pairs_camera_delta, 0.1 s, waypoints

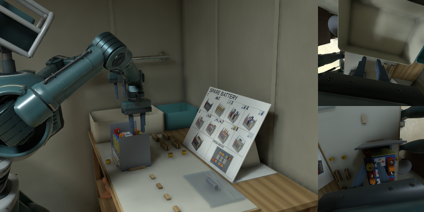R -85 95 1169, 3 97 23, -91 12 -39, 33. L -193 -49 1487, 5 97 22, 94 -12 32, 28. Base. Camera 1289, -5 -97 -23

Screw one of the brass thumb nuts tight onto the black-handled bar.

R: position x=+0 y=+0 z=+0 rotation rx=-0.1 ry=-0.5 rz=-0.2 grip=-5 | L: position x=+0 y=+0 z=+0 rotation rx=+0.5 ry=+0.2 rz=+0.3 | base forward=+0 left=+0 turn_left=+0.0
